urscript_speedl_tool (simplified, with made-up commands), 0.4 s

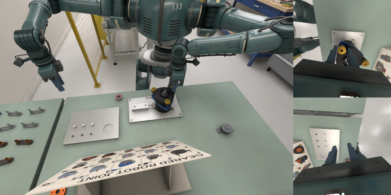R -387 413 428, -1 100 -1, -40 1 92, 33. L 131 478 481, 1 100 0, -4 0 -100, 31. Base. Camera 605, -1 76 65, 100 1 0

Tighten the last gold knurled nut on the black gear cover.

right: speedl(in_tool([0.000, 0.000, 0.000, 0.00, 0.00, 0.00]), a=5)
right: rq_move(178)
left: speedl(in_tool([0.000, 0.000, -0.001, 0.00, 0.01, -2.07]), a=5)
left: rq_move(184)
set_base([0.000, 0.000, 0.000])
